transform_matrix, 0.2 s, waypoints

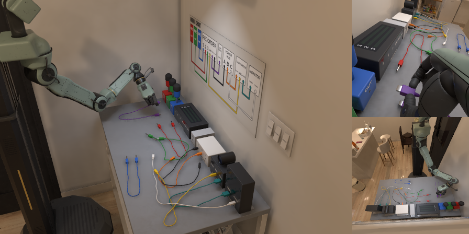R 690 210 881, 41 -5 -91, -10 -100 1, 4, tips 22 39 128, 24 71 131, 8 53 76, -14 51 68. Base. Camera 241 -1566 1894, 26 81 -52, 95 -32 -1
matrix: 0.908 -0.097 0.407 0.690 -0.082 -0.995 -0.052 0.210 0.410 0.014 -0.912 0.881; gripper: 0.004; thumb: 0.022 0.039 0.128; index: 0.024 0.071 0.131; middle: 0.008 0.053 0.076; ring: -0.014 0.051 0.068
base: 0.000 0.000 0.000

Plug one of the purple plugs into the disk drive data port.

matrix: 0.886 -0.132 0.444 0.692 -0.111 -0.991 -0.072 0.182 0.450 0.015 -0.893 0.898; gripper: 0.000; thumb: 0.024 0.055 0.121; index: 0.027 0.055 0.122; middle: 0.008 0.053 0.077
